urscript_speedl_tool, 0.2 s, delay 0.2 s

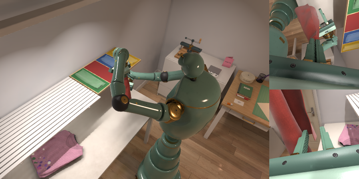R -17 1053 1004, -33 10 -94, -94 0 33, 29. L -3 826 960, 13 96 26, -46 -18 87, 2. Base. Camera 2302, 5 70 71, 100 -8 0

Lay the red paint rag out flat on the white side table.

speedl(in_tool([0.000, 0.000, 0.000, 0.00, 0.00, 0.00]), a=5) # right
rq_move(188) # right
speedl(in_tool([0.000, 0.000, 0.000, 0.00, 0.00, 0.00]), a=5) # left
rq_move(254) # left
set_base([0.000, 0.000, 0.00])
